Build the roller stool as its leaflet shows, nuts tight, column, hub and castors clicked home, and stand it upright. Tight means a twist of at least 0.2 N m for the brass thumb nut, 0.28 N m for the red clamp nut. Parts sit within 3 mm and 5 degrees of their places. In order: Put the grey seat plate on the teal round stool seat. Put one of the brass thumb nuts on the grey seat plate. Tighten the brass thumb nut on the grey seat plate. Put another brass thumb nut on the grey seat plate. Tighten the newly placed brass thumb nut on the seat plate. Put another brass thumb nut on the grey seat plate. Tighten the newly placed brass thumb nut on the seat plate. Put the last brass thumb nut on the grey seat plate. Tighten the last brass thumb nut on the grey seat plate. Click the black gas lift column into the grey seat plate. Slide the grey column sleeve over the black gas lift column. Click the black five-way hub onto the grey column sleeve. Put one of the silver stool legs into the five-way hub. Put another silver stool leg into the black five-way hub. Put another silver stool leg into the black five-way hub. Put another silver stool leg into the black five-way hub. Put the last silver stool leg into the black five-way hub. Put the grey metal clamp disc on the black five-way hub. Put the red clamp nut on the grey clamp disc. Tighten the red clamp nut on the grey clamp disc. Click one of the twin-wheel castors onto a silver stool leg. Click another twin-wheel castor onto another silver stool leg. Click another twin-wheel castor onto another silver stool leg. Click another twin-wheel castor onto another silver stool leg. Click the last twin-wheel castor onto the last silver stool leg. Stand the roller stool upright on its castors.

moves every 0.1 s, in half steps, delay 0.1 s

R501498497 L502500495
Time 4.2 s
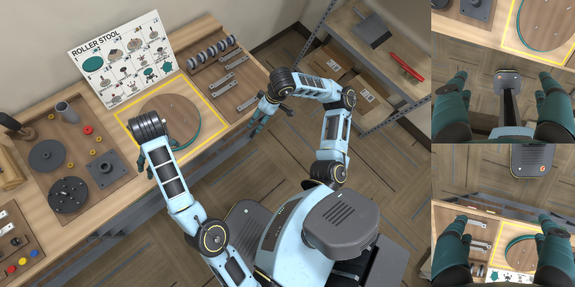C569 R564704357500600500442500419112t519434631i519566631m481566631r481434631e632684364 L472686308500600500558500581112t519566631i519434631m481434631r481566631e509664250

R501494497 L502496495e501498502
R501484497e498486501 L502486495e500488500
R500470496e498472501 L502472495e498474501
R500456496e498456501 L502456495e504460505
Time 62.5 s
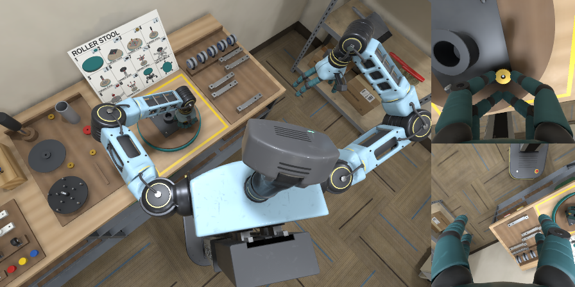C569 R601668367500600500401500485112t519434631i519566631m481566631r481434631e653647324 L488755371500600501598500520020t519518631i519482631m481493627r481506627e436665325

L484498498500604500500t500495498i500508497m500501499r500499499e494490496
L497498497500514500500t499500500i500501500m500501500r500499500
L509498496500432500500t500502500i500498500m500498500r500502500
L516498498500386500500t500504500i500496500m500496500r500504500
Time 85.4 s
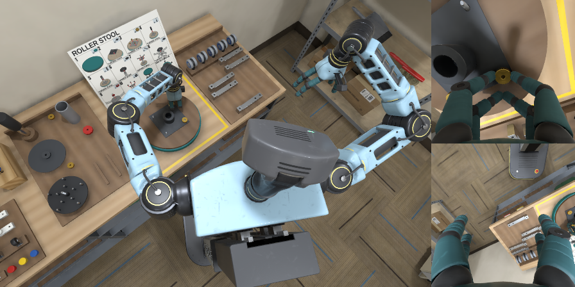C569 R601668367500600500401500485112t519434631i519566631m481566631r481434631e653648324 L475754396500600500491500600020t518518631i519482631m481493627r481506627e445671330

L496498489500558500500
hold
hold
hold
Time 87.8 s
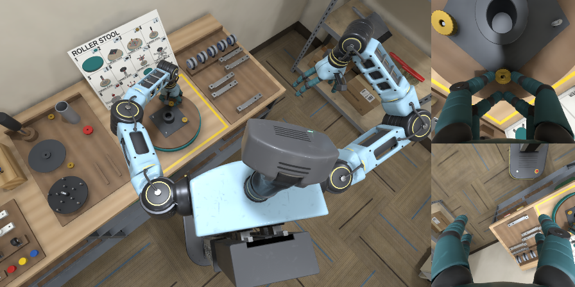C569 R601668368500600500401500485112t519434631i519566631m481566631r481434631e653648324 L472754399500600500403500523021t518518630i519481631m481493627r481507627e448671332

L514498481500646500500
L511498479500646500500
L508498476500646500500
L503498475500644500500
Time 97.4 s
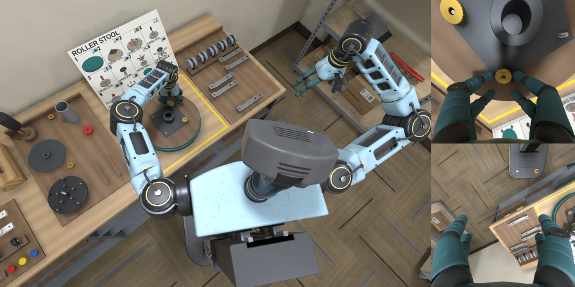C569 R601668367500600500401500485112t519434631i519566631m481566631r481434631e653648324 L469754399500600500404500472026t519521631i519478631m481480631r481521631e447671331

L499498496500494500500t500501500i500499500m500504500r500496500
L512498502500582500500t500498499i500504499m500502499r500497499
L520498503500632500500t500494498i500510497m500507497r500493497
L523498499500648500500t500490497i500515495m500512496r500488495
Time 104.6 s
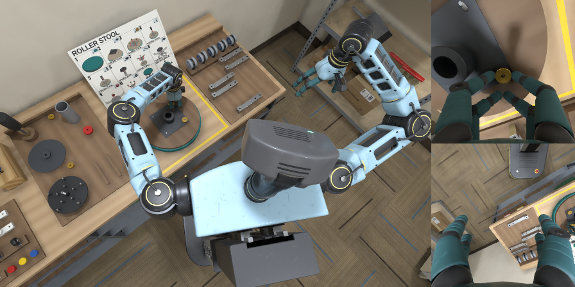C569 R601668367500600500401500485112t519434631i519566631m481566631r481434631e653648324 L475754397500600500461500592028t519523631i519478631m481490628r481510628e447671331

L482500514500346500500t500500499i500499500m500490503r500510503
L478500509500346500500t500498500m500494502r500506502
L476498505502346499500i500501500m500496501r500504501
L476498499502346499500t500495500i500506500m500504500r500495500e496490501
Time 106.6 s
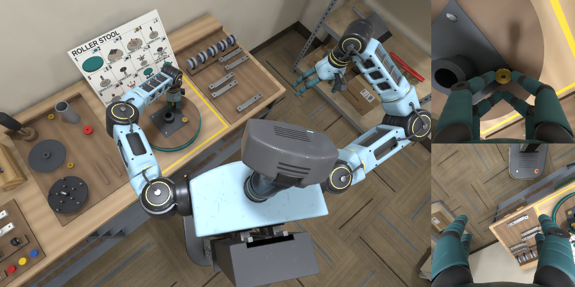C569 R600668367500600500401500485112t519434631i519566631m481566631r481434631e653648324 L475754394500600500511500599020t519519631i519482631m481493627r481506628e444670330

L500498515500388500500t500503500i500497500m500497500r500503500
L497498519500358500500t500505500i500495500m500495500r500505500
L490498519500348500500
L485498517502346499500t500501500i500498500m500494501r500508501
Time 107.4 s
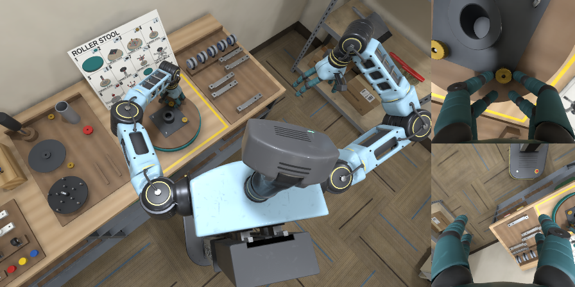C569 R601668367500600500401500485112t519434631i519566631m481566631r481434631e653648324 L472754399500600500404500527030t519523631i519477631m481481630r481519630e448672332

L476498494500346500500m500503501e492494497
L477498490500354500500t500495500i500506500r500495500e490490496
L486498491500396500500t500498499i500503499r500498499
L491498493500442500500t500495498i500509497m500506498r500493497
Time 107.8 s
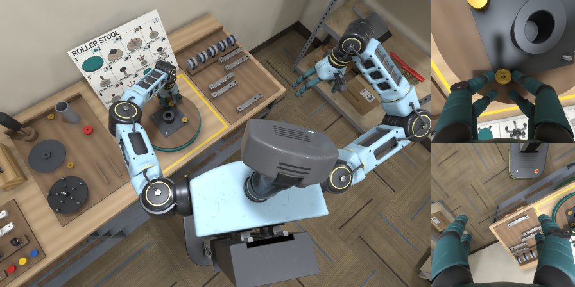C569 R601668367500600500401500485112t519434631i519566631m481566631r481434631e653648324 L469754399500600500412500452024t519520631i519480632m481483631r481517631e446671331

Lt500492497i500515494m500511495r500489495
Li500513495m500510496
Lt500496499i500508497m500502499r500499499
Lt500498499i500506498m500496501r500504501
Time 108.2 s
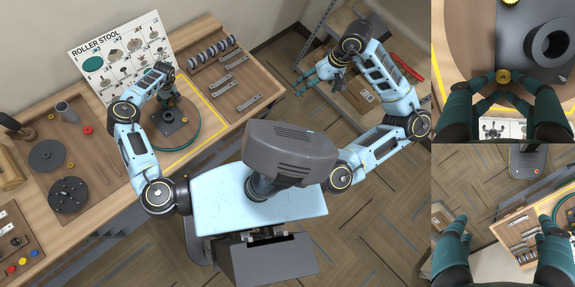C569 R601668367500600500401500485112t519434631i519566631m481566631r481434631e653648324 L468754398500600500427500431020t519518631i519482631m481491628r481508627e445670331

L503498501502528499500m500495502r500504502
L510498504502576499500
L517498504500618500500
L520498503500642500500t499496499m500501500
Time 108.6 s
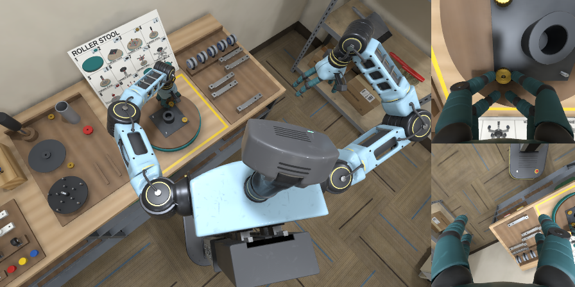C569 R601668367500600500401500485112t519434631i519566631m481566631r481434631e653648324 L469754399500600500413500451022t519519630i519481631m481487629r481511629e446671331

L523498499500650500500t499495499i500508497m500502499r500498499
L523498493500654500500t500494499i500510497m500504499r500496499
L522498489500654500500t500493498i500511496m500505498r500495498
L519498484500654500500t500492498i500513496m500505498r500495498
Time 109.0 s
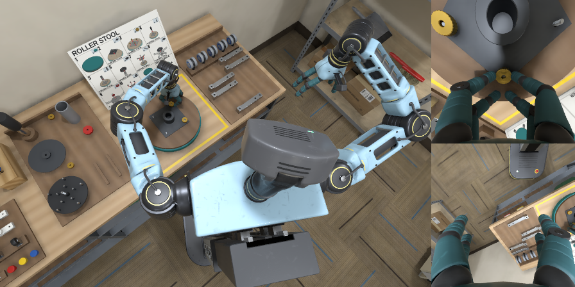C569 R601668367500600500401500485112t519434631i519566631m481566631r481434631e653648324 L472754399500600500406500535021t519519631i519482631m481490628r481509628e448672331

L516498481501654502500t500491497i500514495m500505498r500495498
L513498478501654502500
L508498476500654500500
L502498473500656500500e485494495
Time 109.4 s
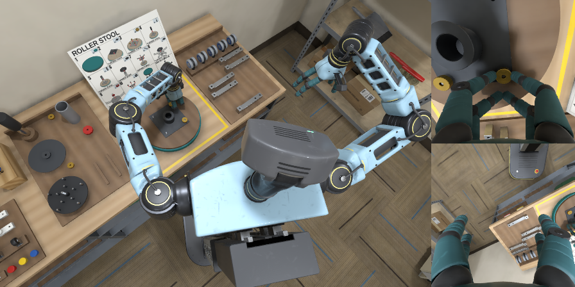C569 R601668367500600500401500485112t519434631i519566631m481566631r481434631e653648324 L475754396499600500469500595020t519519631i519482631m481493627r481506627e445671330

L499498481500608500500t500496499i500507498m500501500r500499500
L500498494500524500500t499500500i500501500m500499500r500501500
L500498506500446500500t500502500i500498500m500498500r500502500
L501498513500402500500t500504500i500496500m500496500r500504500
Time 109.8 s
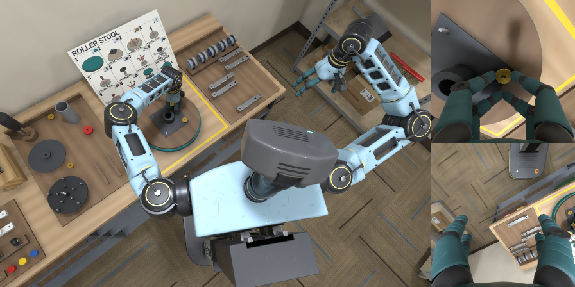C569 R601668367500600500401500485112t519434631i519566631m481566631r481434631e653648324 L475754394500600500517500599022t519520631i519481631m481492628r481507627e444670330

L498498516500386500500t500504500i500496500m500496500r500504500
L493498516500384500500
L491500514500382500500t500496500i500505500m500495504r500506504
L489500511502382499500i500505500
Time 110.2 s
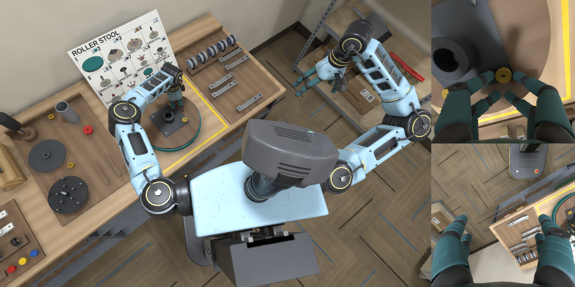C569 R601668367500600500401500485112t519434631i519566631m481566631r481434631e653648324 L475754397500600500454500589030t519524631i519478631m481488628r481511628e447671331

L491500506502424499500i500505500
L499498498500496500500t499500500i500501500m500499501r500502501
L504498490500562500500t500496499i500506498m500505498r500495498
L507498484500600500500t500493498i500512496m500511496r500489496
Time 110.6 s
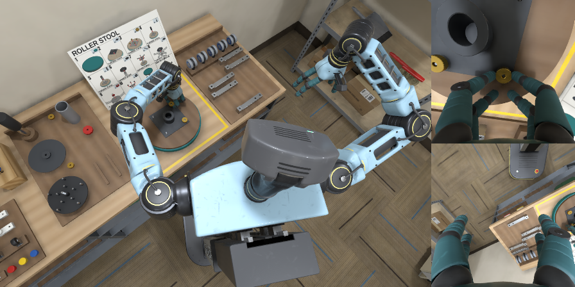C569 R601668367500600500401500485112t519434631i519566631m481566631r481434631e653648324 L474754398500600500428500570023t518520631i519481632m481484631r481515631e447672331

L506498483500614500500t500490497i500516494m500514494r500486494
L505498481500618500500e493492498
L503498480500620500500t500490497i500516494m500507497r500493497
L498498479500618500500
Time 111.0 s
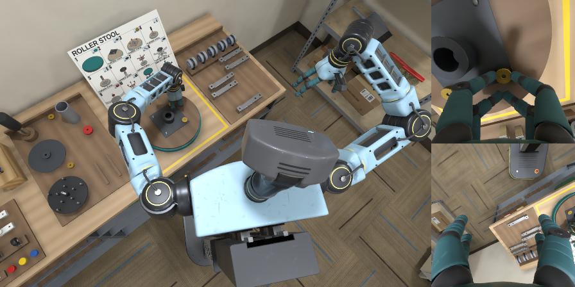C569 R601668367500600500401500485112t519434631i519566631m481566631r481434631e653648324 L475754396500600500485500599020t519518631i519482631m481494628r481506627e445671330

L499498486500574500500t500495499i500508498m500503499r500497499
L499498498500496500500t499500500i500500499m500499500r500501500
L500498511500424500500t499502500i500498500m500498500r500502500
L498500518500384500500t500504500i500496500m500496500r500504500
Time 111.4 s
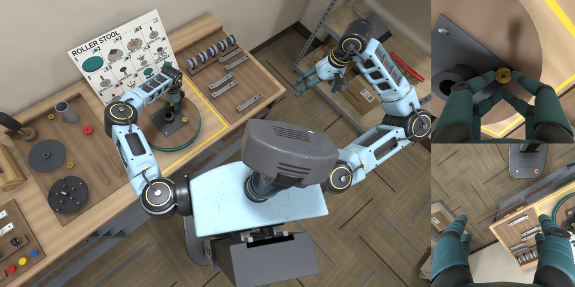C569 R601668367500600500401500485112t519434631i519566631m481566631r481434631e653648324 L475754394500600500520500598021t519519631i519482631m481493628r481507628e444670330

L497500519500368500500t500505500i500495500m500490501r500510501
L491500516500364500500i500495500m500488502r500512502
L488498513502364499500t500501500i500498500m500489503r500511503
L483498511502364499500t500499500m500492502r500508502
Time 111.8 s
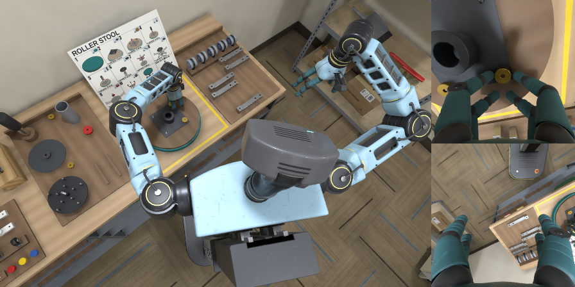C569 R601668367500600500401500485112t519434631i519566631m481566631r481434631e653648324 L475754397500600500451500587031t518524631i519477631m481485629r481515629e447671331

L482498509502364499500i500501500
L481498505500364500500
L479498502500364500500
L478498498500364500500e497494497
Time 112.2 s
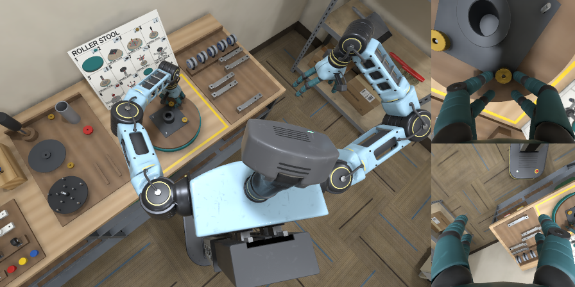C569 R601668367500600500401500485112t519434631i519566631m481566631r481434631e653648324 L472754399500600500401500517031t518523631i519476631m481478631r481522631e448672332

L478500494500362500500t500495500i500506500m500504500r500496500e495494498
L479500489500362500500e489494494
L484498487502386499500t500495500i500506500m500504500r500496500e488492496
L490498491502430499500t500501500i500501500m500504501r500496501
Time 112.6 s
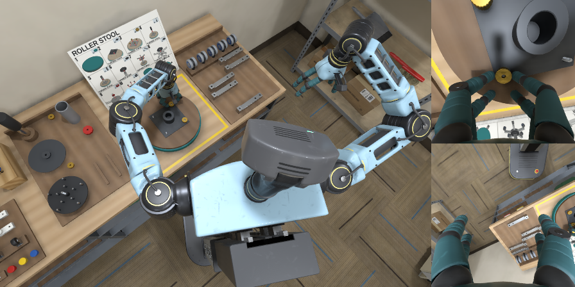C569 R601668367500600500401500485112t519434631i519566631m481566631r481434631e653648324 L468754399499600500414499449024t518520631i519480631m481480631r481520631e446671331

Lt500498500i500504499m500502500r500498500
Lt500494498i500509497m500507498r500494498
Lt500489496i500514494m500511495r500489495
Lt500489496i500515494m500512495r500488495
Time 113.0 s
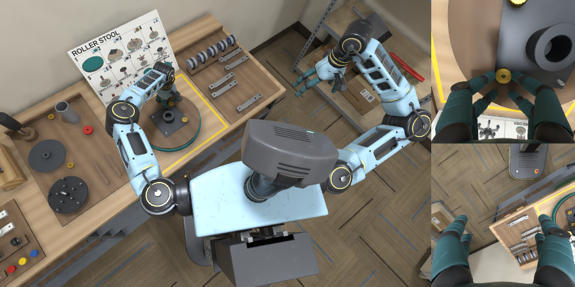C569 R601668367500600500401500485112t519434631i519566631m481566631r481434631e653648324 L467754398500600500433500426021t518519631i519482631m481485630r481515630e445670330

Lt500488496i500518493m500511495r500488495
Lt500481492i500528486m500516491r500484491
L499498498500502500500t500479490i500532483m500518489r500482489
L502498499500516500500t500477489i500533482m500519489r500482489
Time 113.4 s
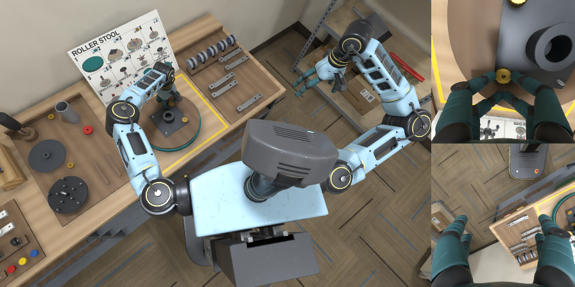C569 R601668367500600500401500485112t519434631i519566631m481566631r481434631e653648324 L467754398500600500433500426019t518518631i519483631m481494626r481505626e445670330

L504498500500532500500t500478490
L505498502500542500500i500534482
L505496502500548500500
L507496502500550500500
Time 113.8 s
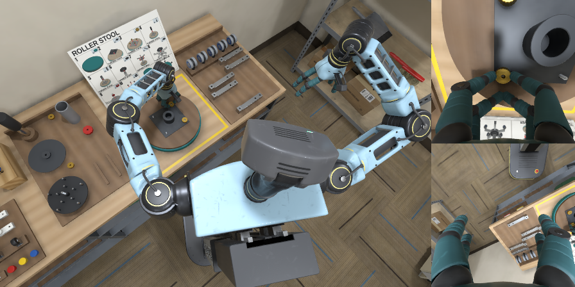C569 R601668367500600500401500485112t519434631i519566631m481566631r481434631e653648324 L468755399500600500421500439018t519517630i519483631m481495626r481505626e446670331

L507498502500550500500
L509498501500552500500
L508498499500550500500
L506498500500540500500
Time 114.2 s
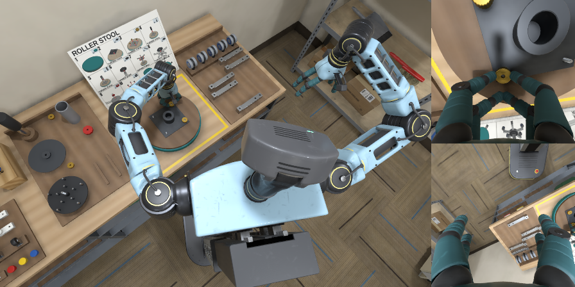C569 R601668367500600500401500485112t519434631i519566631m481566631r481434631e653648324 L469755399500600500407500464018t519517630i519483631m481495626r481505626e447671331

L504498499500530500500
L504498499500522500500
L503498497500520500500
L499498496500494500500
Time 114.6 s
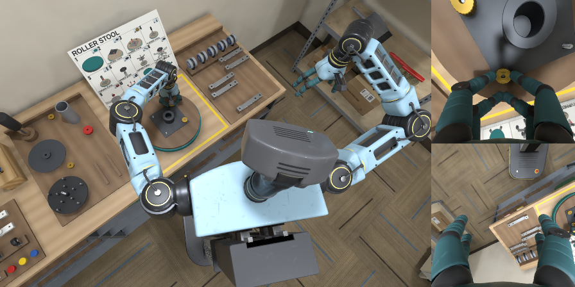C569 R601668367500600500401500485112t519434631i519566631m481566631r481434631e653648324 L470754400500600500402500480019t520517630i519482631m481495626r481505626e447671331

hold
hold
hold
hold
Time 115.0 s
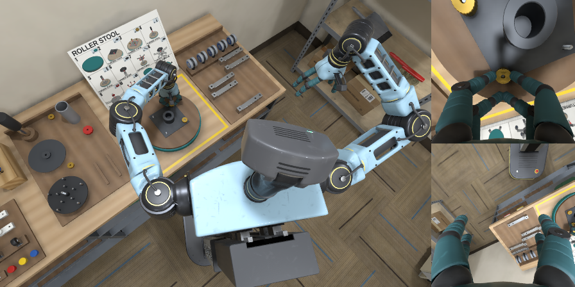C569 R601668367500600500401500485112t519434631i519566631m481566631r481434631e653648324 L470755399500600500403500476018t519517630i519483631m481495626r481505626e447671331

Lt500488496i500518493m500509495r500491495
Lt501500500i500501500m500501500r500501500
Lt500502500i500498500m500498500r500502500
Lt499504500i500496500m500496500r500504500
Lt499506500i500494500m500489502r500509502
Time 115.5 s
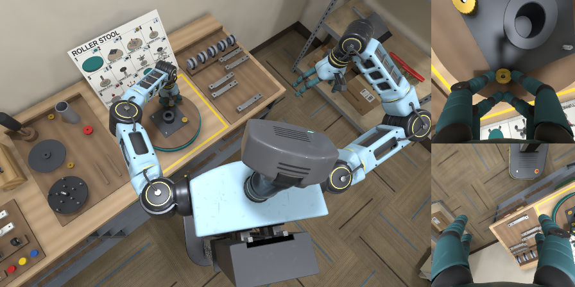C569 R601668367500600500401500485112t519434631i519566631m481566631r481434631e653648324 L470754399500600500403500476022t520519631i519481632m481494627r481507627e447671331

L499500498t499507500m500487503r500512503
Lt500503500m500487503r500512503
Lm500491503r500509503
Lt500499500m500494502r500506502
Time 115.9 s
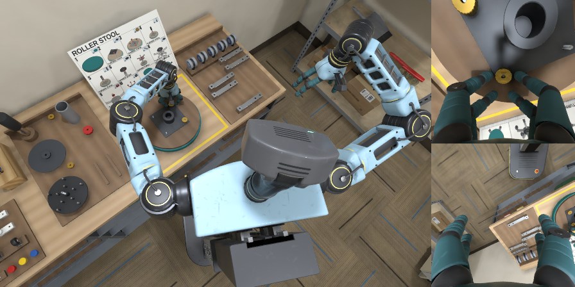C569 R601668367500600500401500485112t519434631i519566631m481566631r481434631e653648324 L470755400500600500403500476034t519526631i519475632m481480629r481519629e447671331

Lr500504501
hold
hold
L493478494t500501500i500499499m500497500r500503500
L484456487500504500500
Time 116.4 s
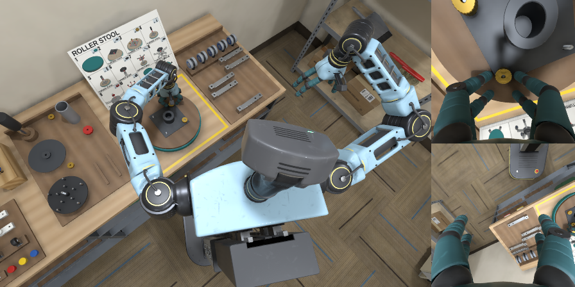C569 R601668367500600500401500485112t519434631i519566631m481566631r481434631e653648324 L470755399500600500403500476034t519525631i519475632m481476631r481524631e447671331

L456436466500510500500i500499500m500498500
L423432442500516500500
L394446423500518500500
L377468411499522498500
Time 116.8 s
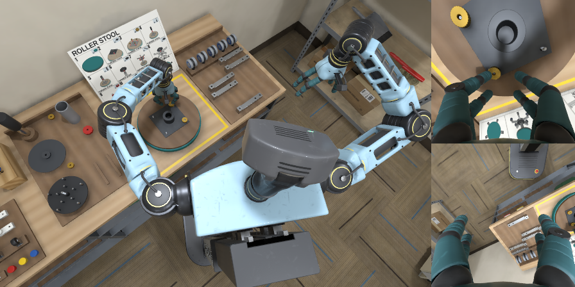C569 R601668368500600500401500485112t519434631i519566631m481566631r481434631e653648324 L462745394500600501402500482036t519526631i519474631m481474631r481526631e434664323

L369492403497522499500
L363506399498524501500
L363512399498524501500
L363516397498524501500
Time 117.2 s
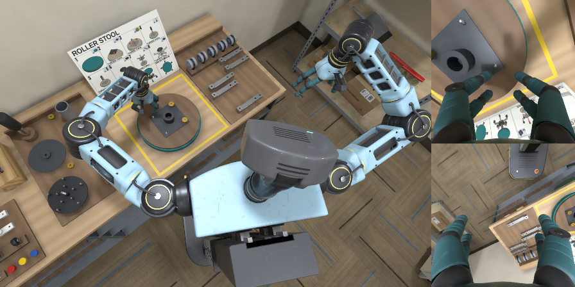C569 R600668367500600500401500485112t519434631i519566631m481566631r481434631e653648324 L443743380500600501400500493036t519526631i519474631m481474631r481527631e422662310

L363516397498522501500
L363518397498522501500
L363516399498522501500
L363516399498524501500
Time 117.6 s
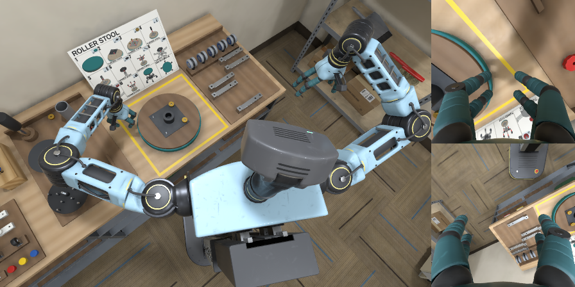C569 R600668367500600500401500485112t519434631i519566631m481566631r481434631e653648324 L420746363500600501400500507036t519526631i519474631m481474631r481527631e413663291

L363516399498524501500
L363516399498524501500
L364516401501524502500
L366516400501522502500
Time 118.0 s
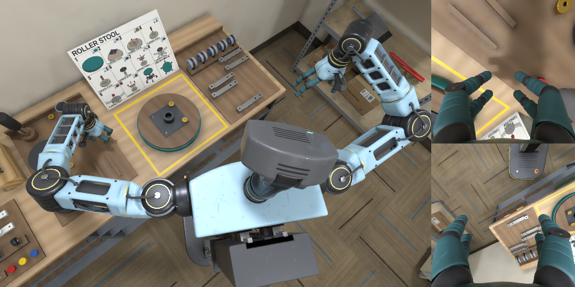C569 R600668367500600500401500485112t519434631i519566631m481566631r481434631e653648324 L394749344501600500403501522036t519526631i519474631m481474631r481527631e410664274

L369516401501522502500
L378520408499520503500
L412524434499516503500
L448528460
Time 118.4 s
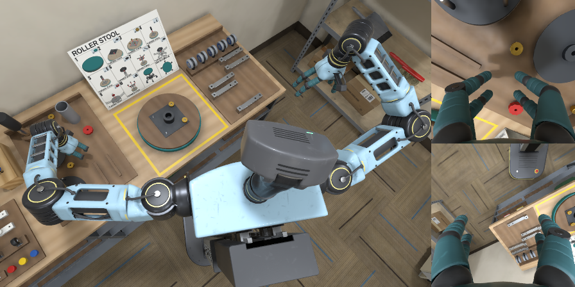C569 R600668367500600500401500485112t519434631i519566631m481566631r481434631e653648324 L373752328501600501406501534036t519526631i519474631m481474631r481527631e410665270

L478522483
hold
hold
hold
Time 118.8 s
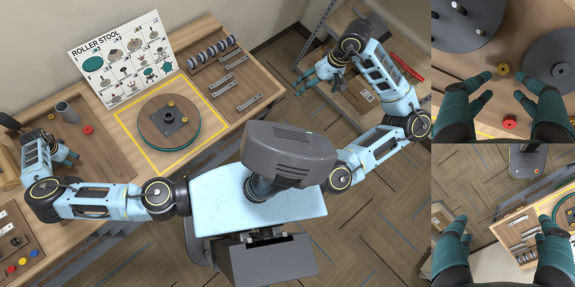C569 R600668367500600500401500485112t519434631i519566631m481566631r481434631e653648324 L368756325500600500407500537036t519526631i519474631m481474631r481527631e410666271

hold
L502498499
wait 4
L504498500
hold
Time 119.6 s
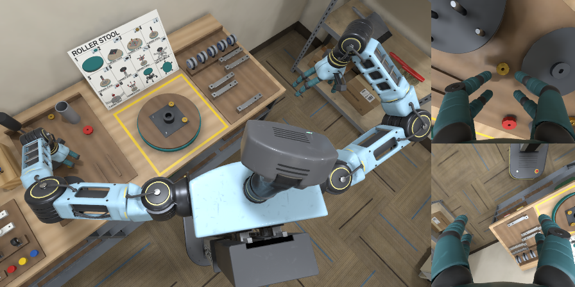C569 R600668367500600500401500485112t519434631i519566631m481566631r481434631e653648324 L368756325500600500407500537036t519526631i519474631m481474631r481527631e410666271

hold
hold
hold
L503520497
L503540497
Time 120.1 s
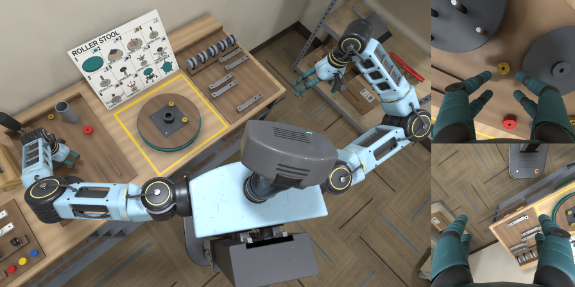C569 R600668367500600500401500485112t519434631i519566631m481566631r481434631e653648324 L368757325500600500407500537036t519526631i519474631m481474631r481527631e410666272

L503548497
L502540499
L502524499
hold
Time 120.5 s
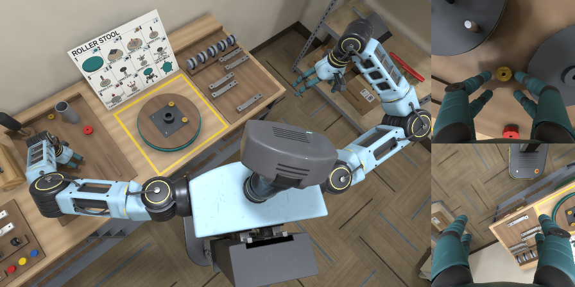C569 R600668367500600500401500485112t519434631i519566631m481566631r481434631e653648324 L368763325500600500407500537036t519526631i519474631m481474631r481527631e410668275

hold
Lt500495500i500507500m500506500r500495500
Lt500489500i500512500m500512500r500489500
Lt500489500r500489500
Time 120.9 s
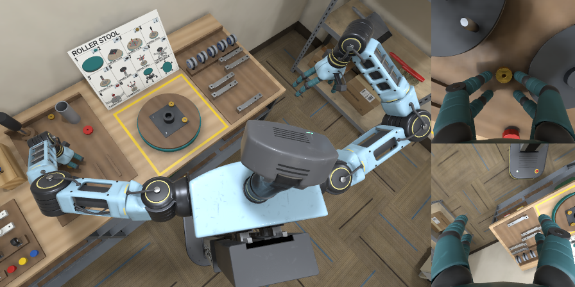C569 R600668367500600500401500485112t519434631i519566631m481566631r481434631e653648324 L369764325500600500407500537026t519521631i519479631m481478631r481523631e411668276

Lt500496500i500506500m500505500r500496500
Lt500502500i500500499m500503500r500496500
Lt500496498i500507497m500504498r500497499
Lt500491497i500513495m500509496r500492497
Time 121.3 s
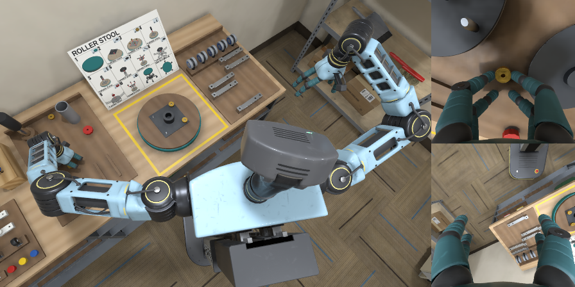C569 R600668367500600500401500485112t519434631i519566631m481566631r481434631e653648324 L369764325500600500407500537024t519520631i519480632m481485631r481516631e411668276

Lt500487496i500518494m500514494r500488495
Lr500489496
Lt500490497m500507498
Lm500503499r500496499
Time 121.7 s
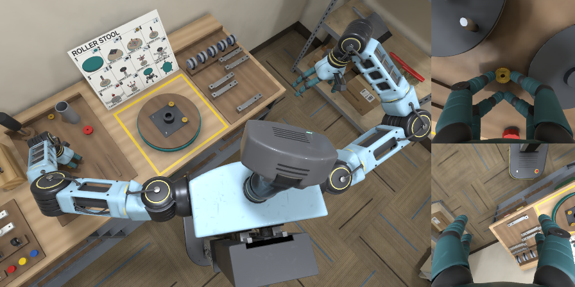C569 R600668367500600500401500485112t519434631i519566631m481566631r481434631e653648324 L368764325500600500407500537020t519518631i519481632m481495627r481508628e411668276

hold
hold
L504478500500504500500
L511454506500514500500
L535424523500538500500
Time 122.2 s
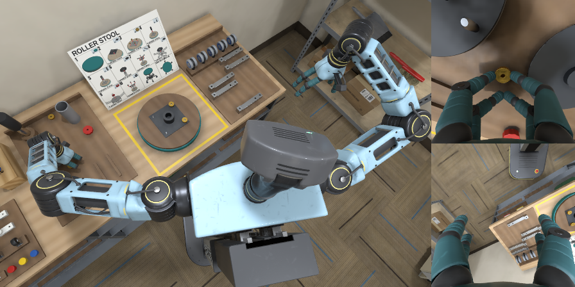C569 R600668367500600500401500485112t519434631i519566631m481566631r481434631e653648324 L369764325500600500407500537020t519518631i519482632m481495627r481508628e411668275

L561402540500564500500
L579388553500584500500
L588382560500596500500
L592380565500602500500
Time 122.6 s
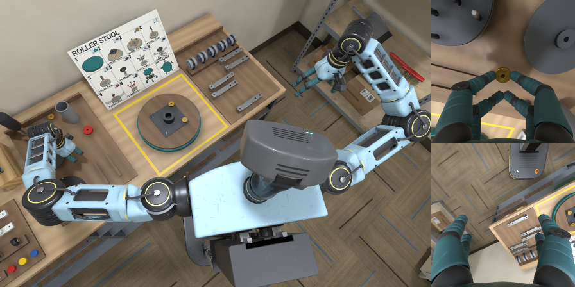C569 R600668367500600500401500485112t519434631i519566631m481566631r481434631e653648324 L378747332500600500427500568020t519518631i519482632m481495627r481508628e410664268

L594380564500604500500
L595380566499606498500
L594382564499606498500
L593384562497602499500
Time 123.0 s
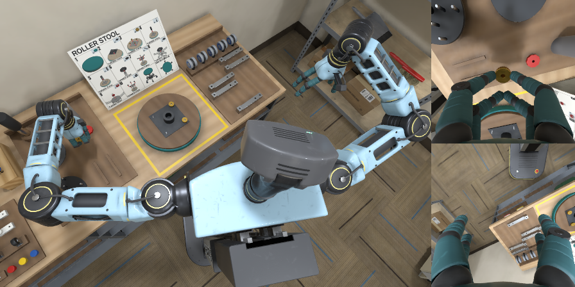C569 R600668367500600500401500485112t519434631i519566631m481566631r481434631e653648324 L393727344500600500478500598020t519518631i519482632m481495627r481508628e410662270

L590388559497598499500
L579402553499586498500
L566418543499572498500e507478551
L549440530500552500500
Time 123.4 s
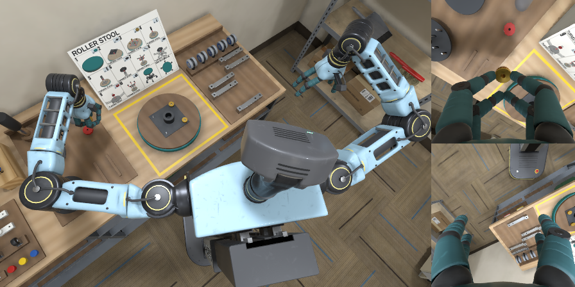C569 R600668367500600500401500485112t519434631i519566631m481566631r481434631e653648324 L407709354500600499532501595020t519518631i519482632m481495627r481508628e410660278

L531460520500534500500
L519478510500518500500
hold
hold
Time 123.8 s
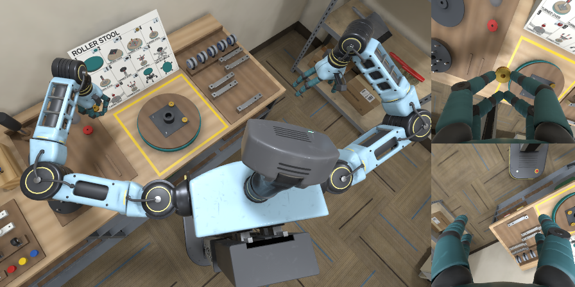C569 R600668367500600500401500485112t519434631i519566631m481566631r481434631e653647324 L412703357500600499549501587020t519518631i519482632m481495627r481508628e411658281

hold
hold
B499501498
B495505490
B489511480
